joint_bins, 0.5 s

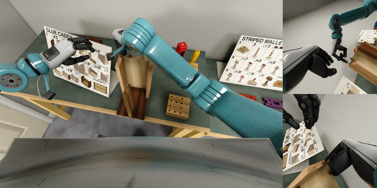R joints 47 0 -52 96 11 -78 38, 503 90 1098, 18 16 -97, 89 39 23, 0, tips 21 45 80, 17 48 125, 6 44 74. L joints 65 81 -90 128 -87 -14 143, 437 194 1152, 64 -42 -65, -33 62 -71, 21, tips 15 -29 124, 21 -65 126, 4 -65 126. Torso joints 442. Base. Head 0 62. Camera 95 0 1479, 47 0 -88, 0 -100 0

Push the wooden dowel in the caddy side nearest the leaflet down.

126 129 127 126 126 132 128 0 128 128 128 128 128 128 128 128 128 128 128 128 128 128 128 128 56 128 128 128 128 128 128 128 128 128 128 128 128 128 128 128
